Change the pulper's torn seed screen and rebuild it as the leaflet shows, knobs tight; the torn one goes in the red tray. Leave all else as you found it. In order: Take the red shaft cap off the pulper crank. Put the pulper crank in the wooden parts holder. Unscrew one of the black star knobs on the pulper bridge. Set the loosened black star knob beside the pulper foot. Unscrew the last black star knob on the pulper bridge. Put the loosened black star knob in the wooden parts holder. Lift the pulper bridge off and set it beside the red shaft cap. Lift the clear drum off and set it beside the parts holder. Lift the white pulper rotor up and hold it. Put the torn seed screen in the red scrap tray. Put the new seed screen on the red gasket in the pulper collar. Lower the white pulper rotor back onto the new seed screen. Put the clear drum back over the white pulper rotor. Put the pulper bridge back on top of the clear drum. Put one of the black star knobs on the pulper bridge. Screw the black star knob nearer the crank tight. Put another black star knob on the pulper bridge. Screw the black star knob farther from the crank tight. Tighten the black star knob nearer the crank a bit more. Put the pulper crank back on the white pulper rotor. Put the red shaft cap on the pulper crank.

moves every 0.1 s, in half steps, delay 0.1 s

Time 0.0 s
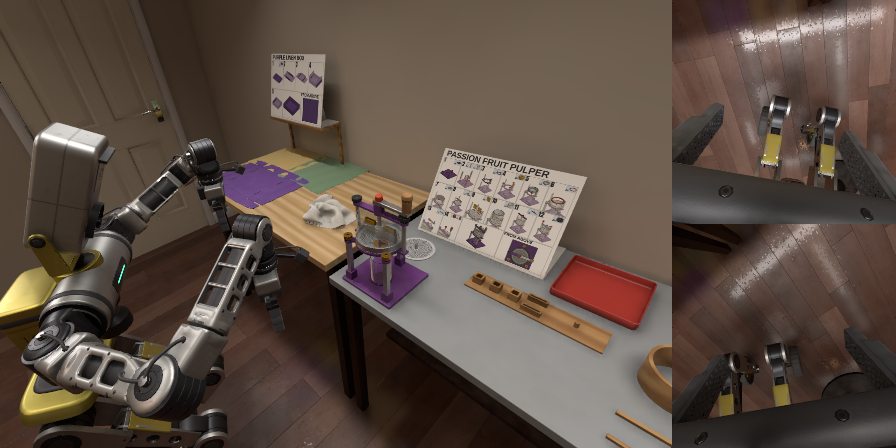C532 R446639383500600500532500405110e419614323 L397625465500600500532500405110e355601514

hold
R500496500 L500496500
R500486500e500486500 L500486500e500486500
R500472500e500470500 L500472500e500470500
R500460500e500460500 L500460500e500460500
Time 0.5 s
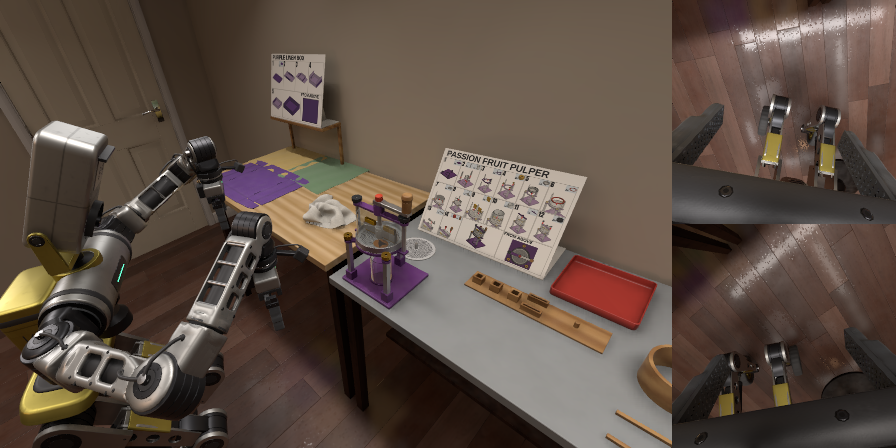C532 R446637383500600500532500405110e419613323 L397623465500600500532500405110e355600514

R500450500e501456503 L500450500e501456498
R500450500e501454503 L500450500e501454498
R500454500e500454500 L500454500e501454498
R500458500e500458500 L500458500e500458500
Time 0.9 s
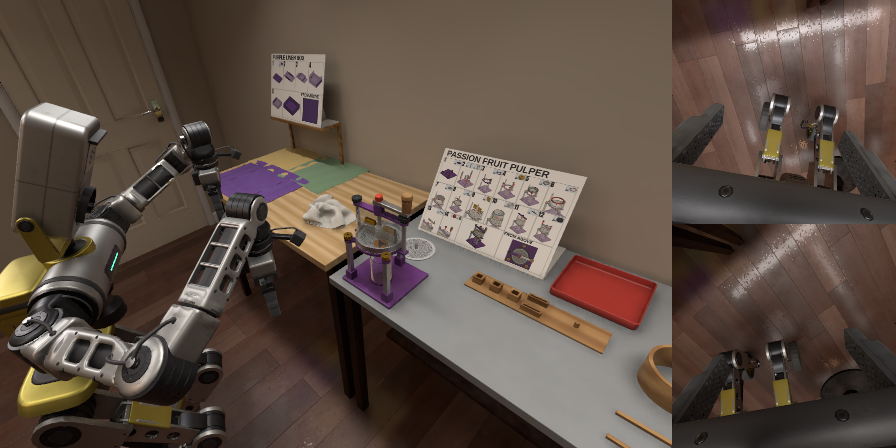C532 R446627383500600500532500405110e419604324 L397613465500600500532500405110e355591514

R500458500e500460500 L500458500e500460500
R500460500e500460500 L500460500e500460500
R500462500e500460500 L500462500e500460500
R500460500e500460500 L500460500e500460500
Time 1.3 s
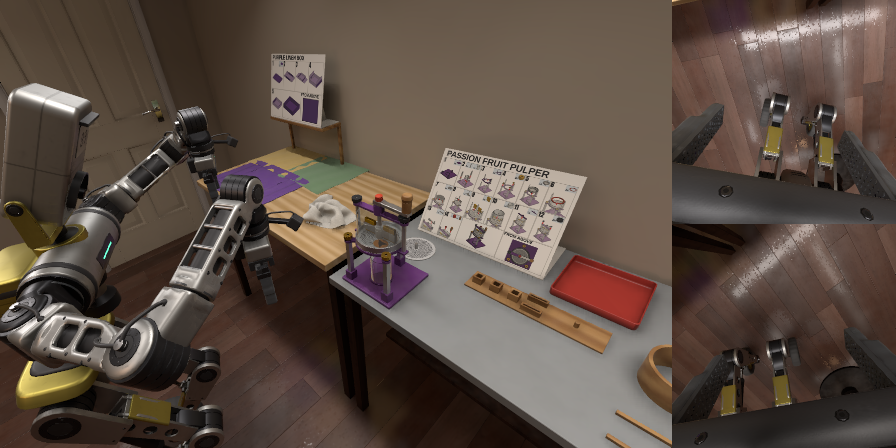C532 R446619383500600500532500405110e419595324 L397605465500600500532500405110e355582514

R500460500e500460500 L500460500e500460500
R500460500e500460500 L500460500e500460500
R500462500e500460500 L500460500e500460500
R500466500e501464498 L500466500e499462502
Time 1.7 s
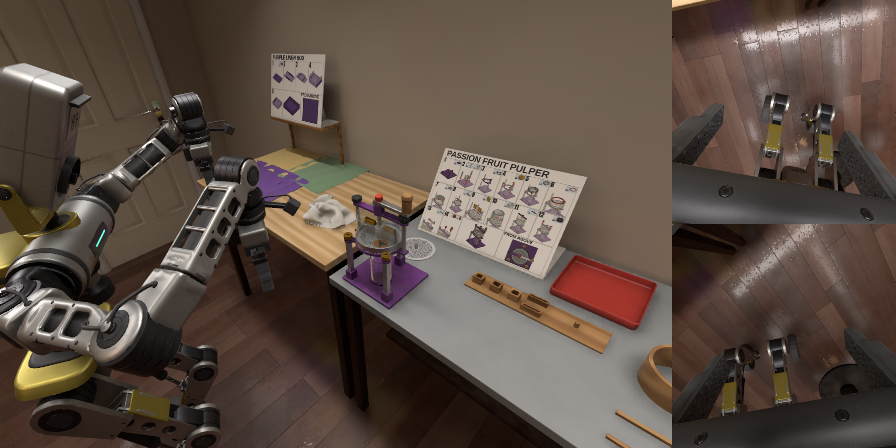C532 R446610383500600500532500405110e419586324 L397596465500600500532500405110e355573514

R500478500e500472496 L500478500e498470504
hold
hold
hold
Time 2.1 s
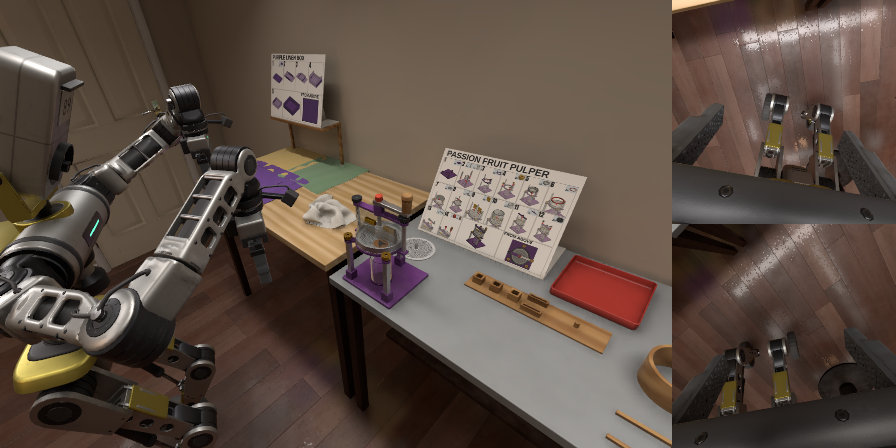C532 R446605383500600500532500405110e419580323 L397591465500600500532500405110e355567514

hold
hold
L500470500e492472492
L500438500e485442483
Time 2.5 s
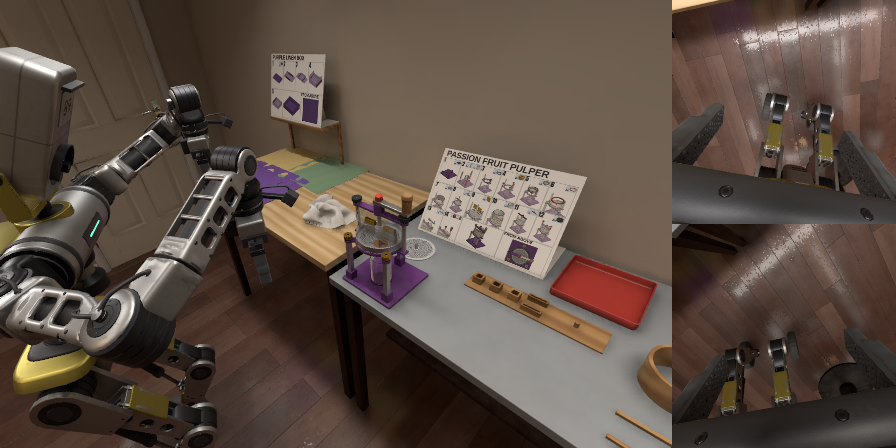C532 R446605383500600500532500405110e419580323 L397591465500600500532500405110e355567514

L499420497e478424476
L501418498e476424470
L500428500e479440472
L499446502e483456478
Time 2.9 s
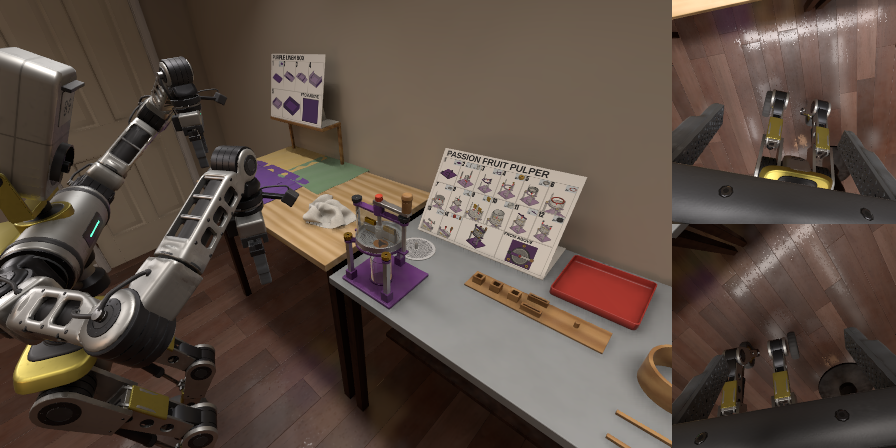C532 R446605383500600500532500405110e419580323 L397576465500600500532500405110e351553509

L499472502e490474487
L500490500
hold
hold
hold
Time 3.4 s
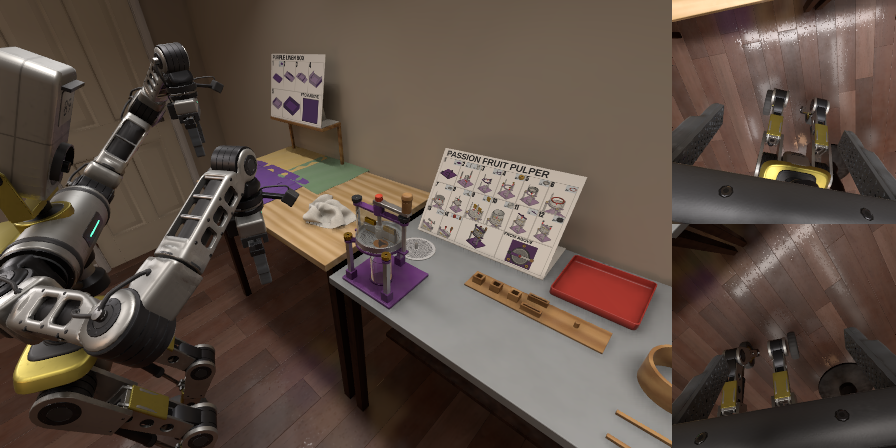C532 R446605383500600500532500405110e419580323 L397568465500600500532500405110e348547506

B505500495
B514500487
B525500477
R504502500 L506502500 B534499467
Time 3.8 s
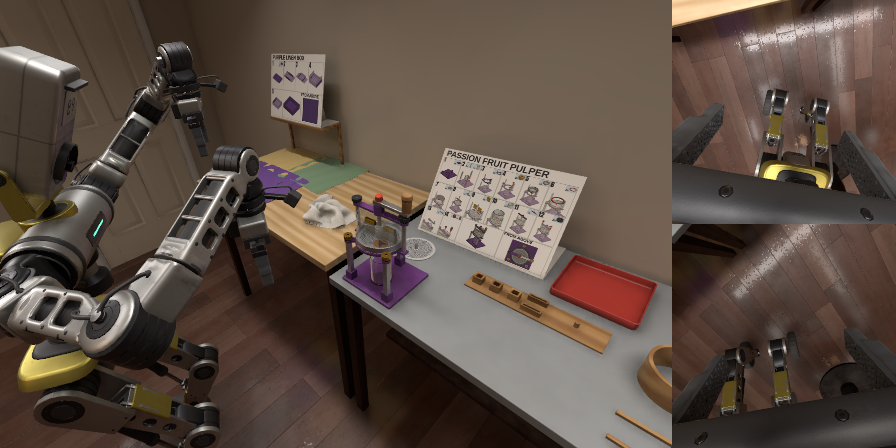C532 R449605381500600500530500405110e420580322 L402568464500600500530500405110e353547506

B543498459
B550498452
R501502498 B557497446
B562497441
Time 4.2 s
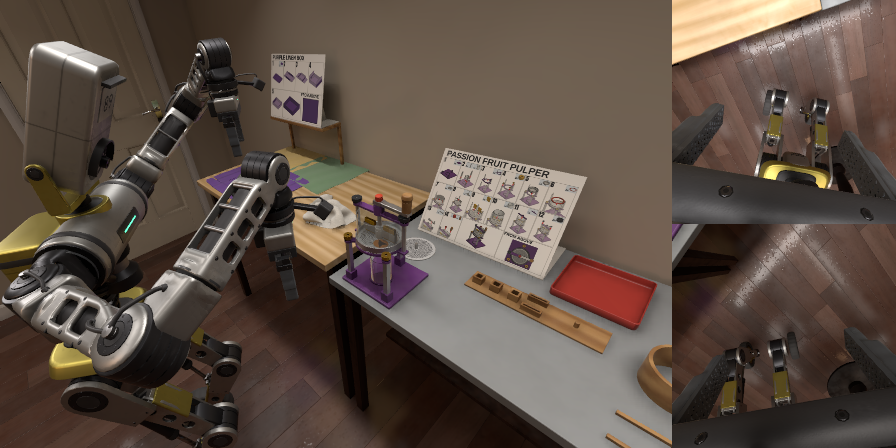C532 R462605372500600500519500402110e428580316 L425568459500600500519500402110e382547507

B565496437
R501500498 L501500498 B567496435
B568495434
L501500498 B568496435
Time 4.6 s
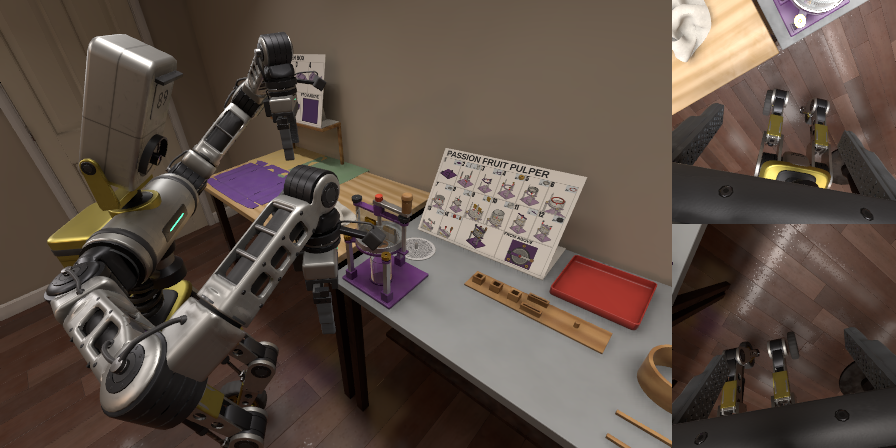C532 R484605349500600500498500400110e437580304 L466568443500600500498500400110e428547500

B565496437
B561497441
B556497446
B550498452
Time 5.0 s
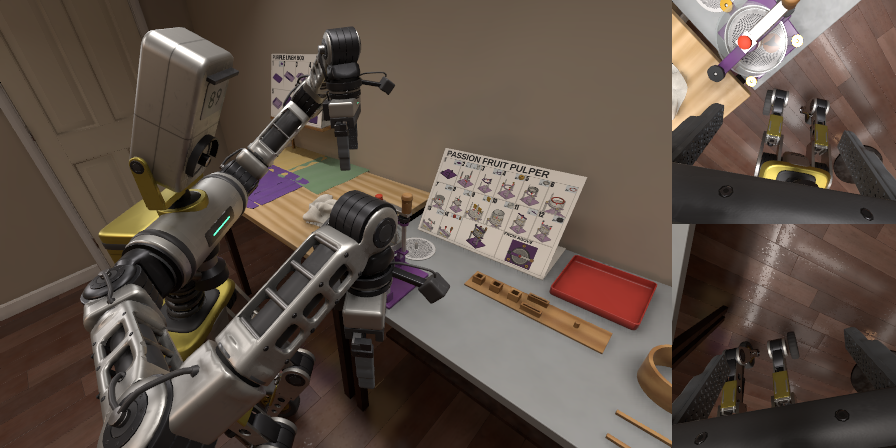C532 R499605326500600500480500402110e445580290 L499569422500600500480500402110e473547484

B542498459
B533499467
R499498502 B524499476
L497498503 B514500486
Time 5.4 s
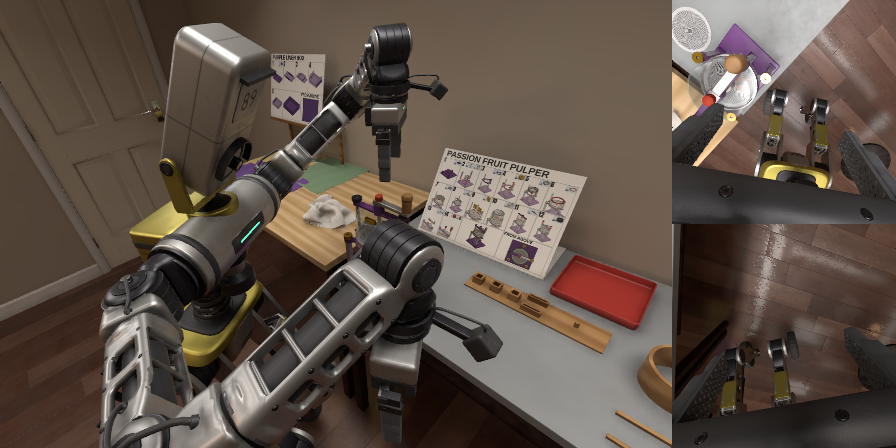C532 R506605311500600500469500405110e448580280 L517569405500600500469500405110e501547469

B505500495
B501500499
hold
R502502501 B503500498
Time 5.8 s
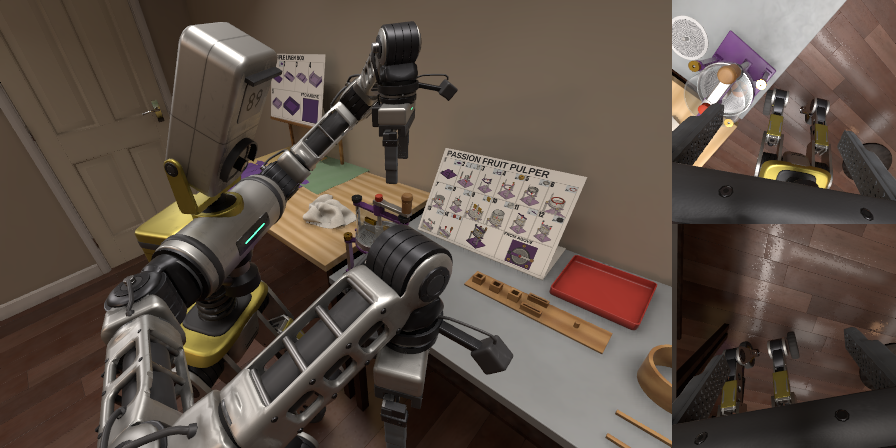C532 R506605309500600500467500406110e449580278 L518568403500600500467500406110e506547466

L502502501 B504500496
B505500495
B506500495
B507500495
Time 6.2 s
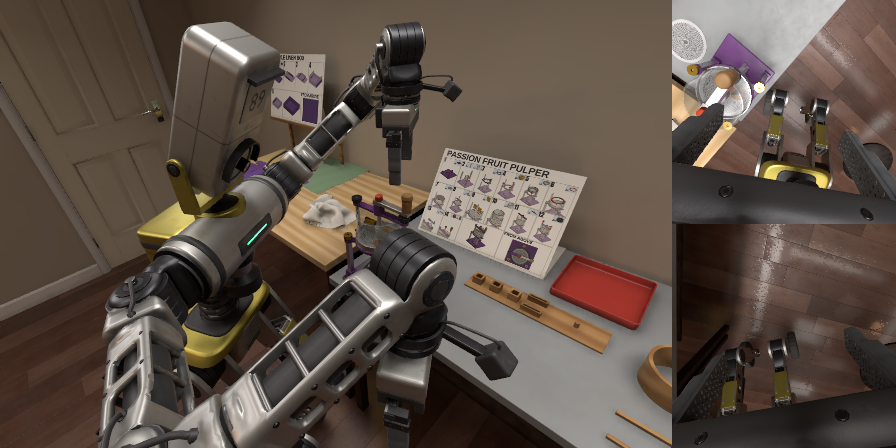C532 R507605307500600500466500406110e449580278 L520568402500600500466500406110e508547465

B507500494
B507500493
B508500492
B509500491
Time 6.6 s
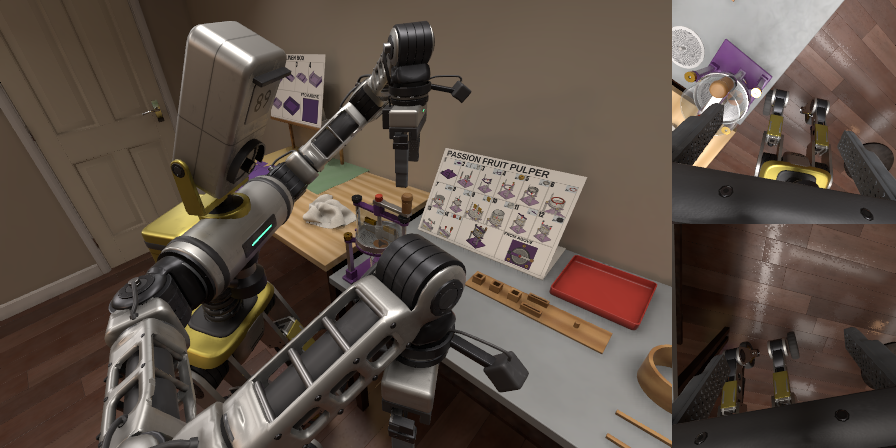C532 R508605305500600500464500407110e449580276 L523568399500600500464500407110e512547462

B509500491
B510500491
B510500490
B510500490
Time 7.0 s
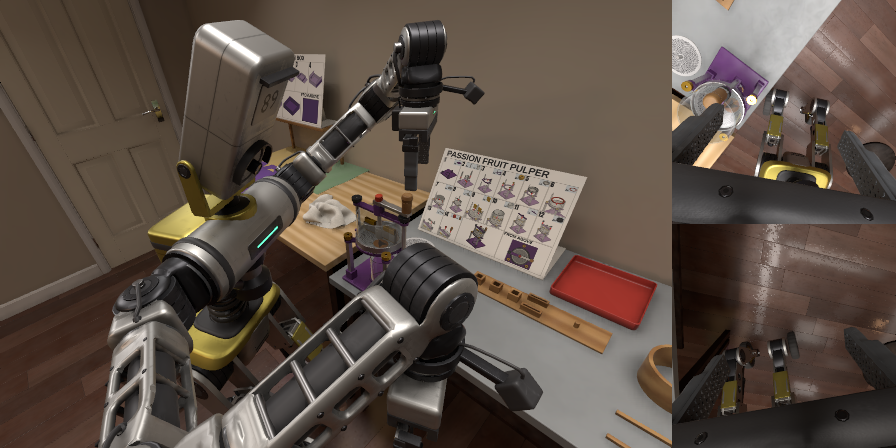C532 R509605301500600500462500407110e450580274 L526568395500600500462500407110e517547458

B511500490
B511500490
B511500489
B511500489
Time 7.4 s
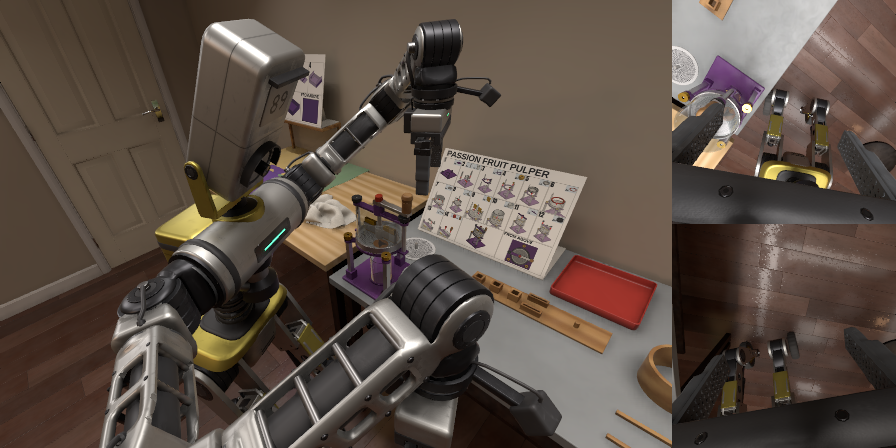C532 R511605297500600500459500409110e450580271 L531569389500600500459500409110e523547454

B511500490
B510500490
B510500490
B510500490
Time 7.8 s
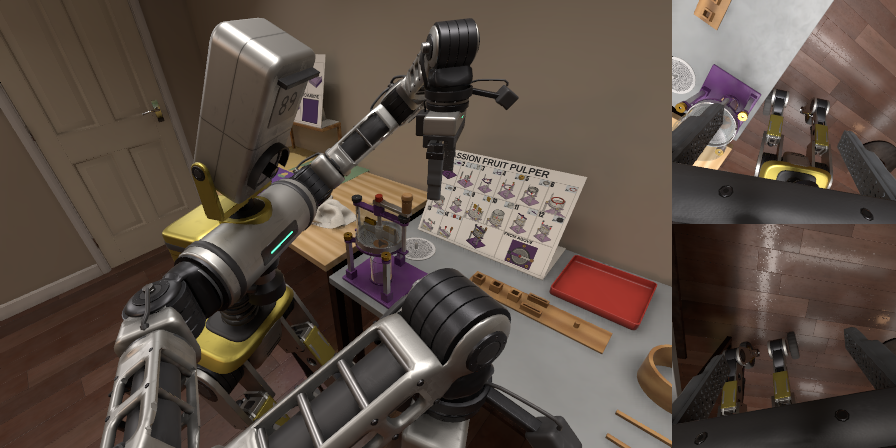C532 R512605293500600500456500410110e451580269 L535569385500600500456500410110e529547449

B510500491
B509500492
B508500492
B507500492
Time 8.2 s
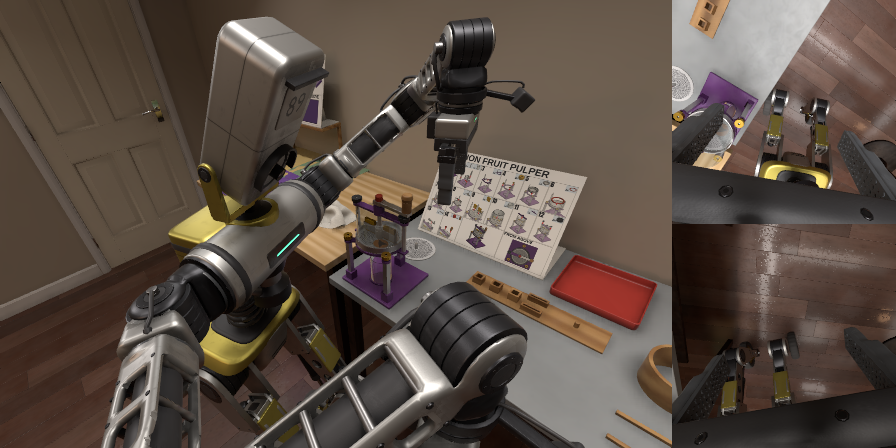C532 R513605289500600500454500411110e451580267 L538569380500600500454500411110e535547444

B507500493
B507500494
B506500495
B504500496
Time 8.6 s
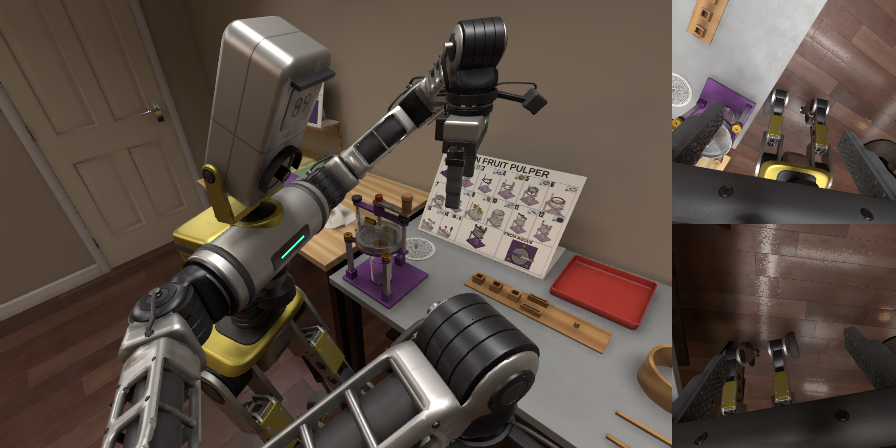C532 R514605285500600500452500412110e451580265 L541569376500600500452500412110e538547441

B503499497
B503500497
hold
hold
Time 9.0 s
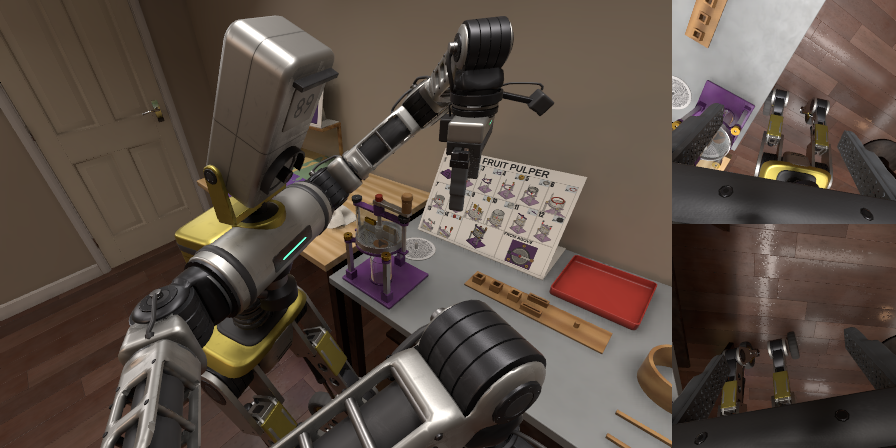C532 R514605284500600500451500413110e451580264 L542568375500600500451500413110e540547439

hold
hold
hold
hold
hold
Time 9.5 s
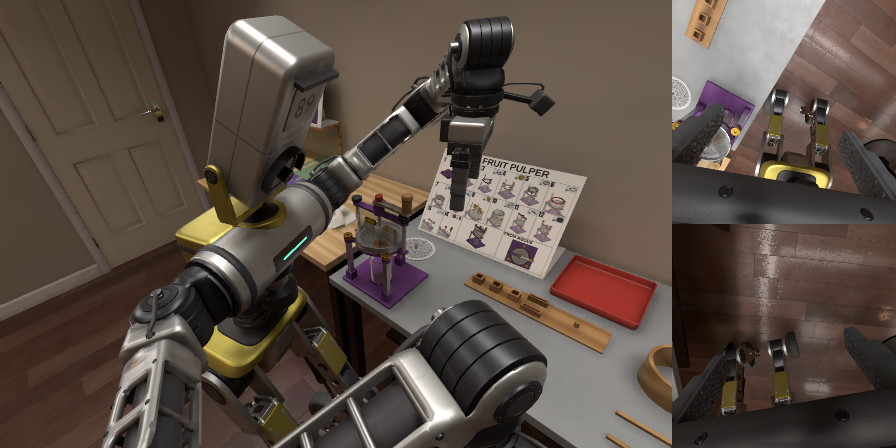C532 R514605284500600500451500413110e451580264 L542569375500600500451500413110e541547439

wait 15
B501500501
B502500505
B504500510
B506500513
B506500514
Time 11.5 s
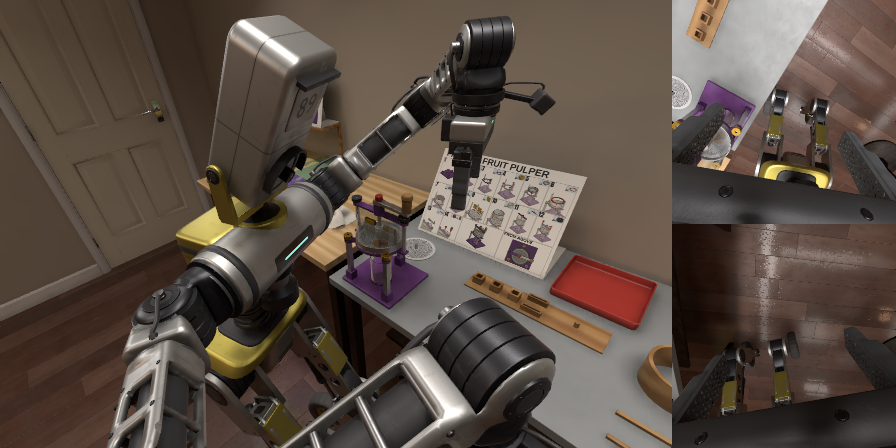C532 R516605285500600500452500412110e454580264 L543568376500600500452500412110e541547440

B498500496
B492501484
B492501483
hold
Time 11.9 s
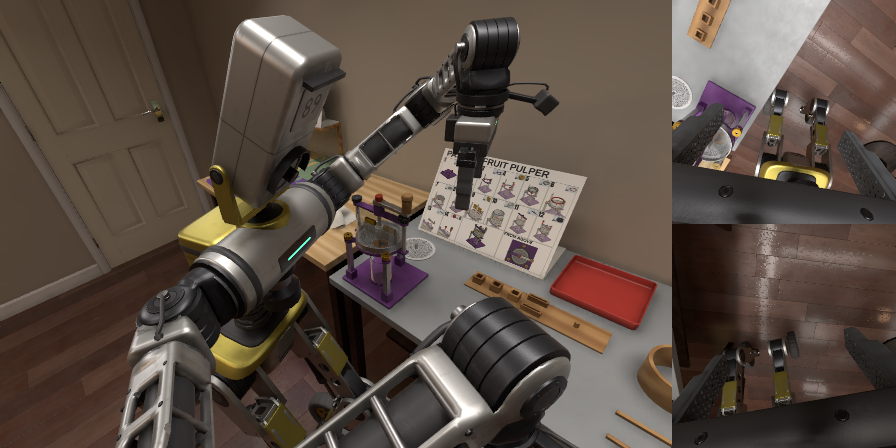C532 R516605284500600500452500412110e453580264 L543569376500600500452500412110e541547440

hold
hold
hold
hold
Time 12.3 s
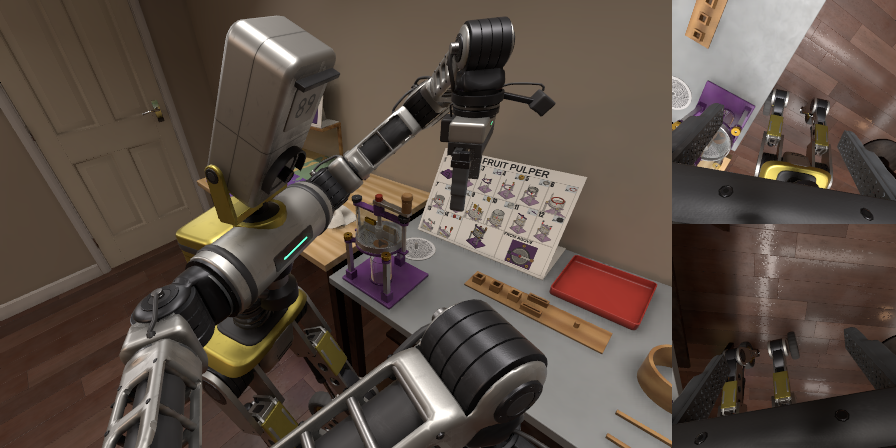C532 R514605284500600500451500413110e451580264 L542569375500600500451500413110e541547439

hold
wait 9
B499500498
B497500494
B496500491
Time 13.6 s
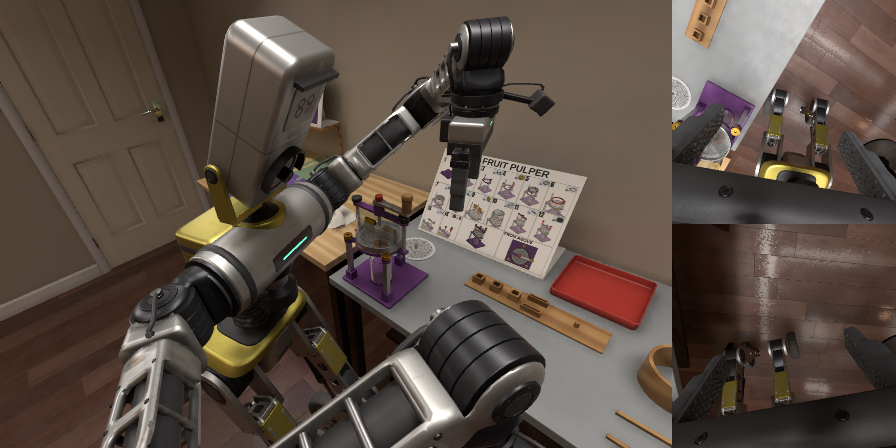C532 R513605284500600500451500413110e451580264 L542569375500600500451500413110e541547439

B497500492
B500500501
B496500497
B486500482
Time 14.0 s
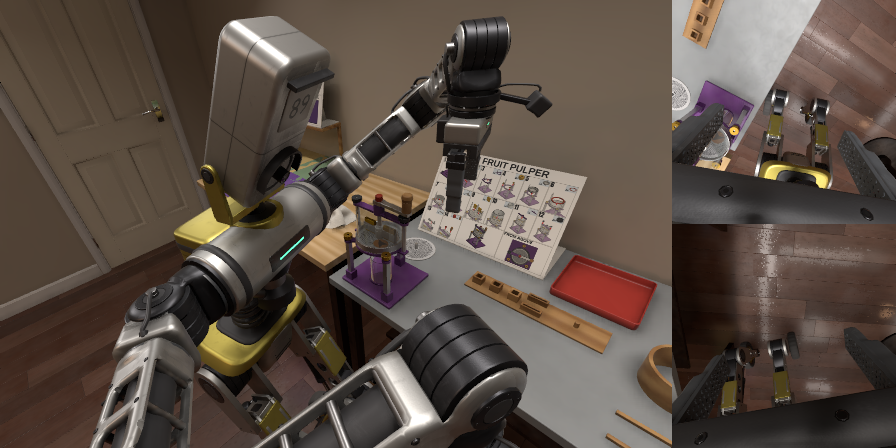C532 R511605283500600500450500414110e448580265 L541568374500600500450500414110e540547438

B473501463
R492498499 L492496499 B463502449
B455502438
B451503432
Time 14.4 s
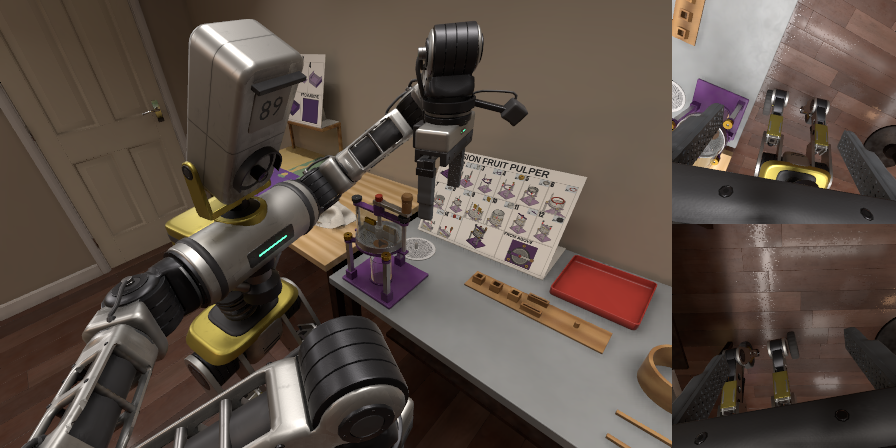C532 R487605283500600500440500420110e428580270 L528568369500600500439500420110e536547433

L498500499 B450503430
R499498502 B451503433
B456503439
B464502449
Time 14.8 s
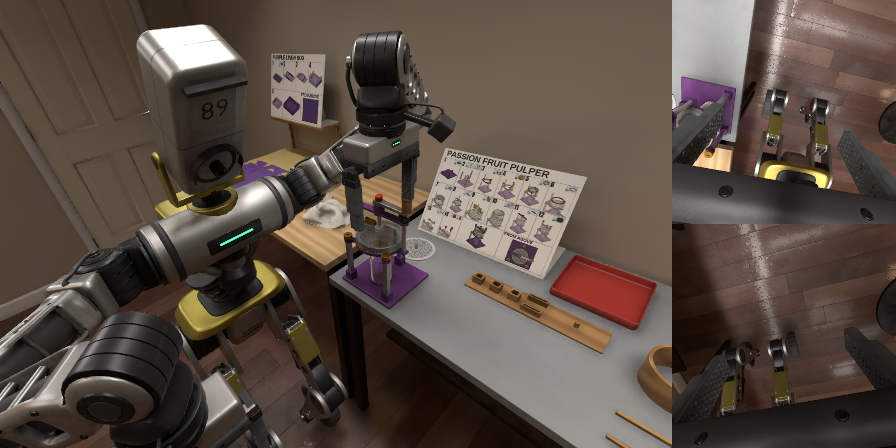C532 R447605288500600500425500434110e386580288 L504568364500600500425500434110e526547425

B473501462
R503502497 L504502500 B484500478
B497500493
R505502498 B509500500
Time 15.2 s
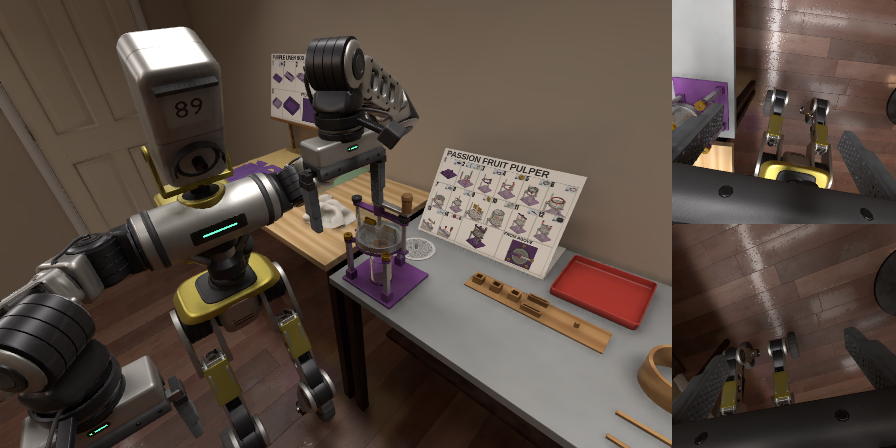C532 R428605294500600500418500442110e364580302 L493568364501600500418500442110e519547422

L505502498 B520500501
B531500500
B541500500
B549500500
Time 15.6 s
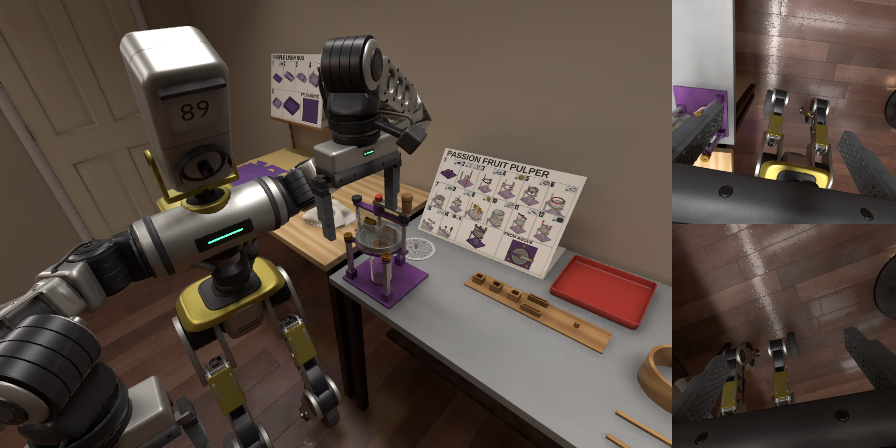C532 R435605286500600500419500442110e369580296 L499568356500600500419500442110e524547416

B556500500
B561500500
B565500500
B567500500
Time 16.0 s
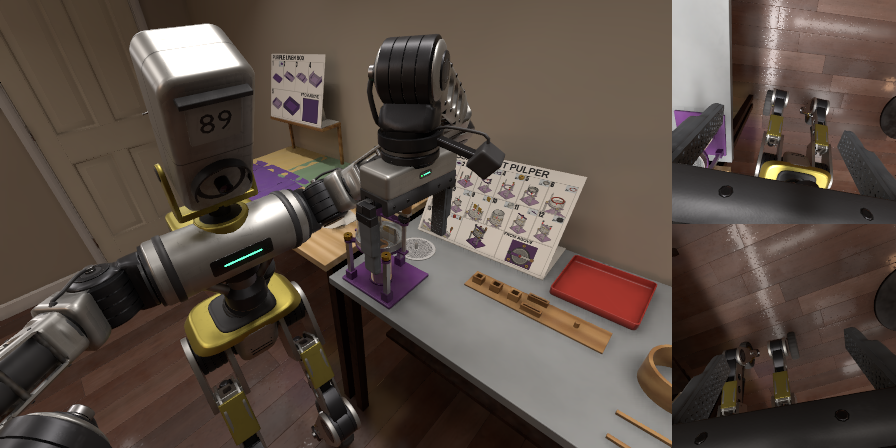C532 R450605265500600500419500442110e383580277 L514568336500600500419500442110e538547397

B566500500
B563500500
B559500500
B552500500
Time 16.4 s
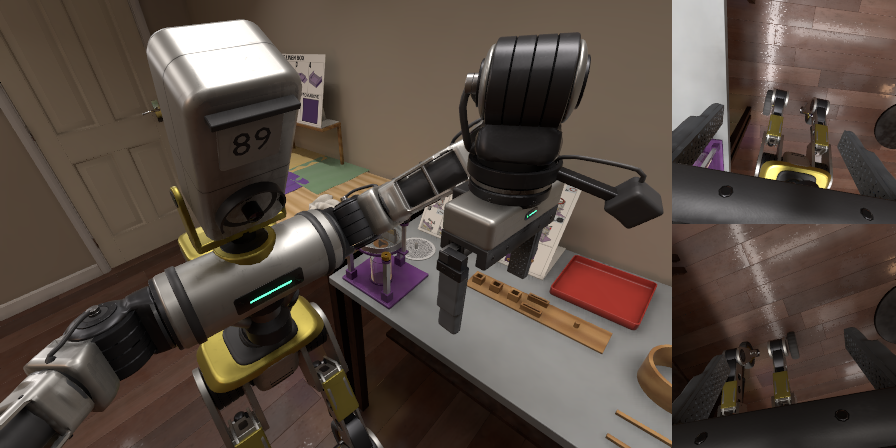C532 R466605242500600500419500442110e399580253 L530569312500600500419500442110e554547374

B544500500
B535500500
B525500500
B514500500
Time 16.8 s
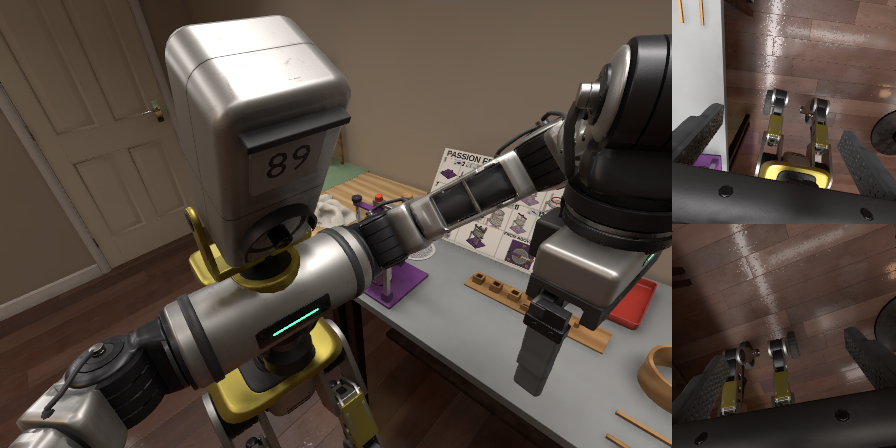C532 R476605228500600500419500442110e411580237 L540569299500600500419500442110e566547357

B504500501
R498498504 B500500504
B499500509
B500500515
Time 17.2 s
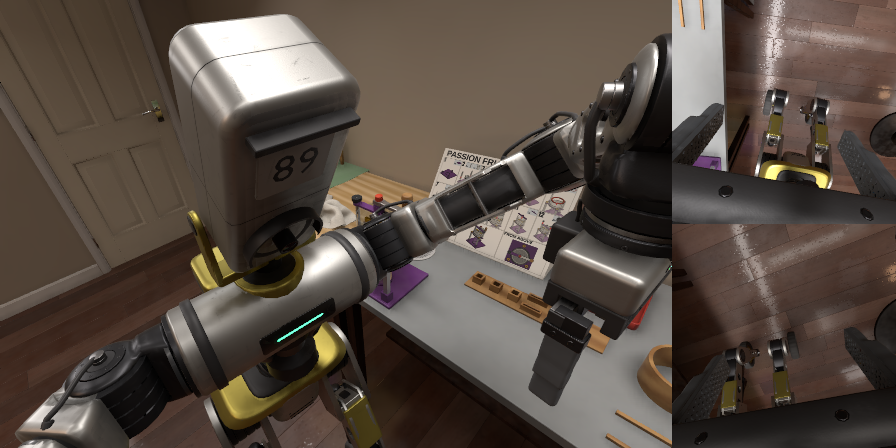C532 R479605226500600500419500441110e413580234 L542568297500600500419500441110e568547355

B501500520
B501500525
B500500529
R502500501 B500500534
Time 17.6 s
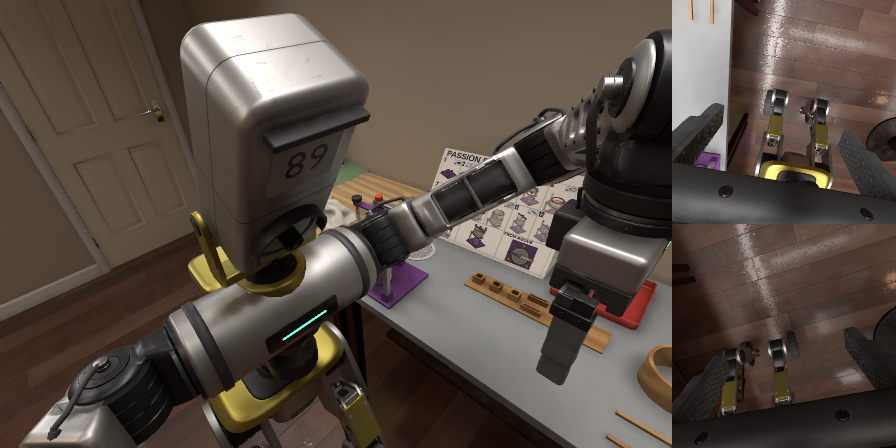C532 R487605228500600500423500436110e420580232 L546569302500600500423500436110e567547361

B500500539
B500500544
B500500548
L499500502 B500500552
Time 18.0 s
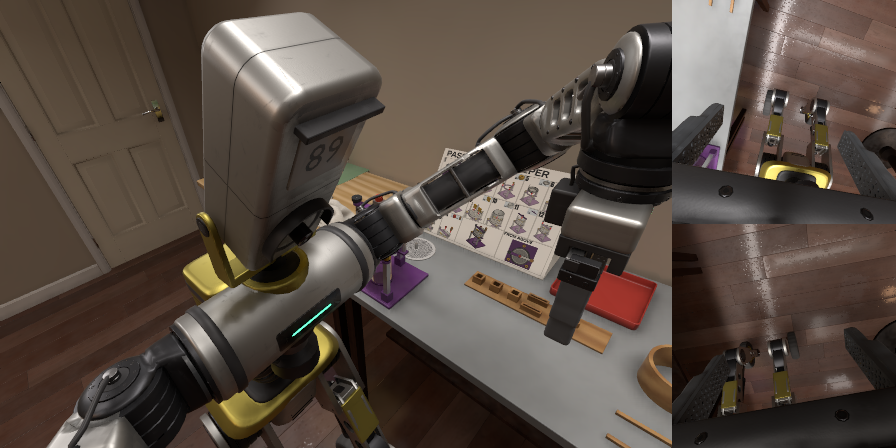C532 R500605232500600500430500428110e434580228 L550569312500600500430500429110e565547374

B500500557
R502500501 B500500561
B500500564
B500500567
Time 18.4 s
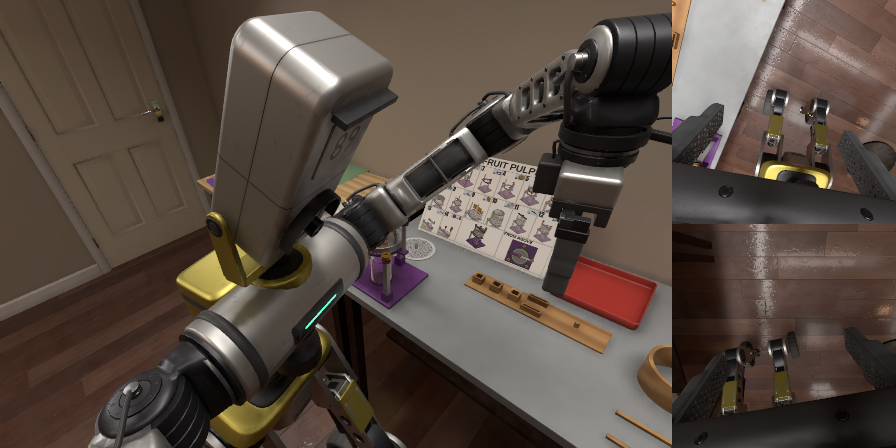C532 R522605242500600500445500416110e455580226 L556569331500600500445500416110e560547392

B500500570
L501500503 B500500573
B500500576
B500500579
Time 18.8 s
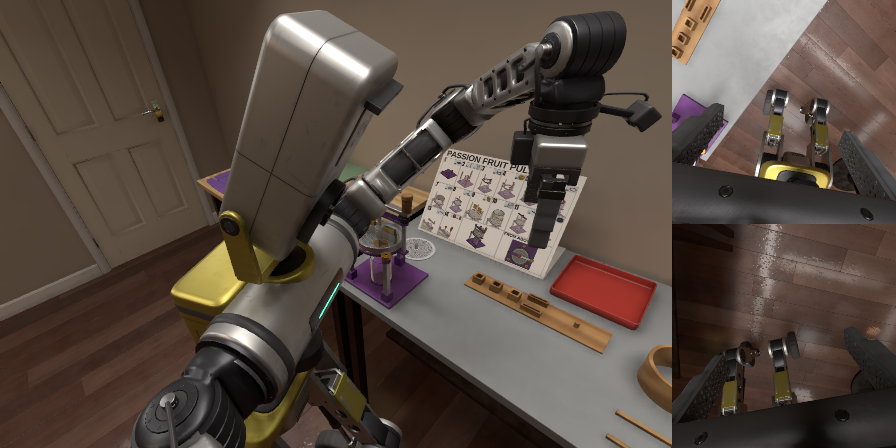C532 R541605256500600500462500408110e481580229 L558569349500600500462500408110e549547413

B500500581
B500500582
B500500584
B500500585
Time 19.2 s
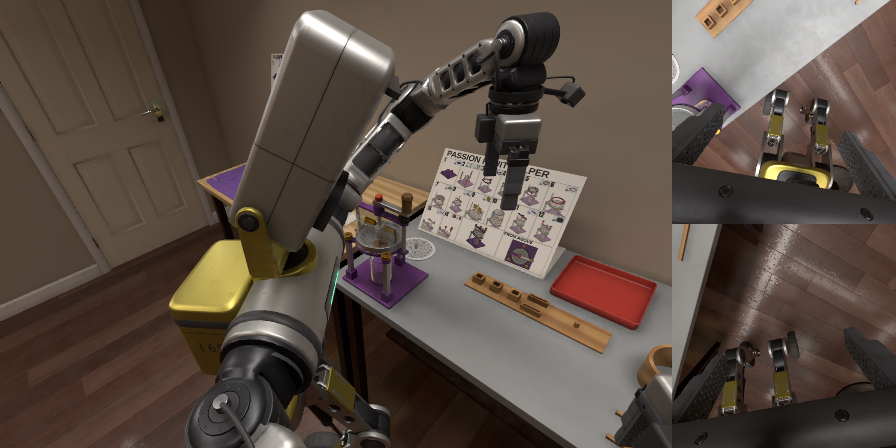C532 R563605282500600500488500401110e510580238 L555569377500600500488500401110e531547433

B500500586
B500500587
B500500587
B500500587
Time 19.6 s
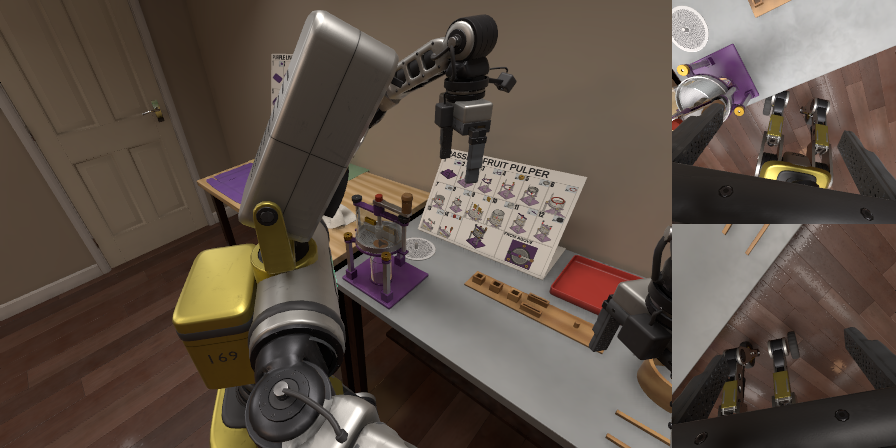C532 R578605312500600500514500401110e537580255 L544569401500600500514500401110e507547450

B500500587
B500500586
B500500585
B500500584
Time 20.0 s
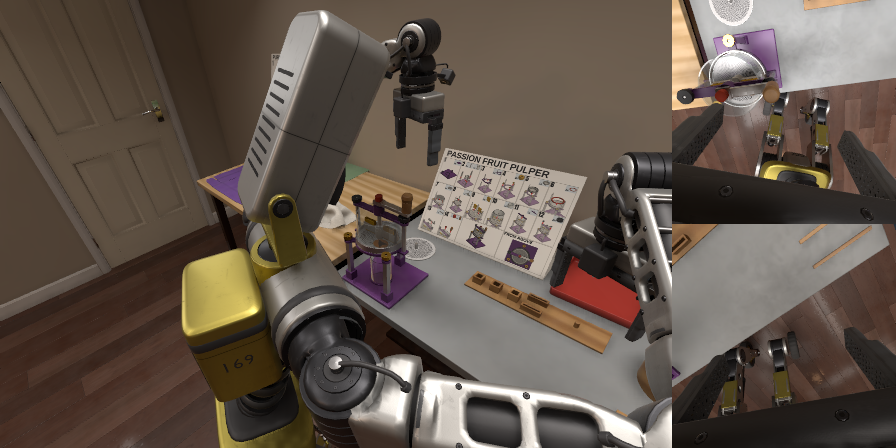C532 R583605345500600500539500408110e559580279 L528569422500600500539500408110e480547459

B500500582
B500500580
B500500578
B500500576
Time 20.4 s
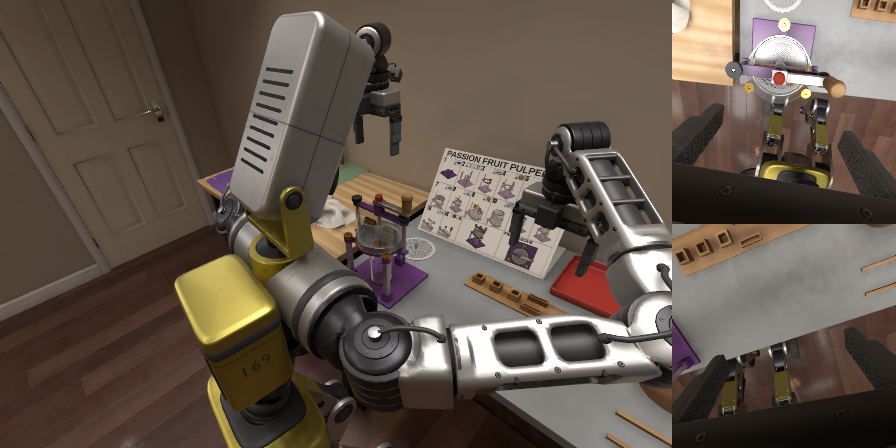C532 R581605376500600500561500420110e573580307 L509569437500600500561500420110e452547462

B500500574
B500500571
B500500567
B500500563
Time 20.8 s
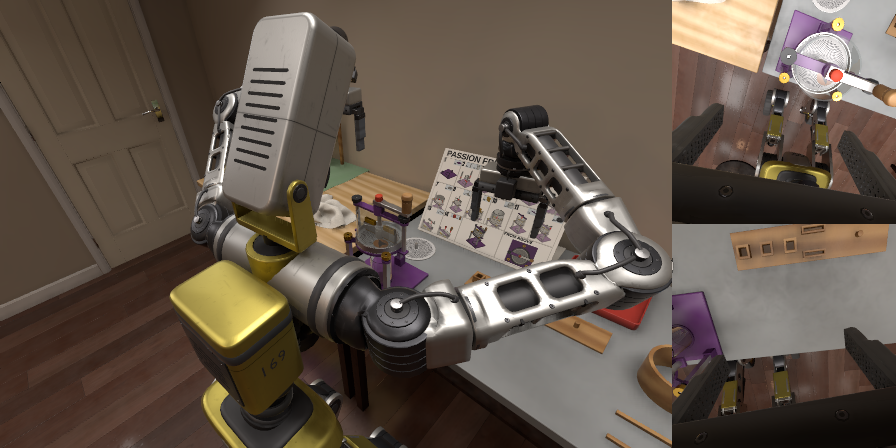C532 R573605402500600500577500436110e580580334 L488569447500600500577500436110e428547458

B500500560
B500500556
B500500552
L503500499 B500500548
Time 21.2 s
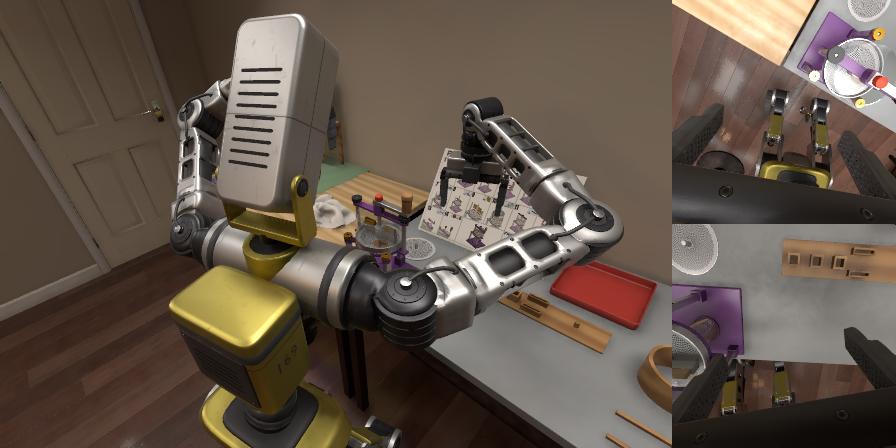C532 R563605420500600500586500448110e581580356 L473569450500600500586500448110e409547451

B500500543
B500500539
R501500498 B500500534
B500500529
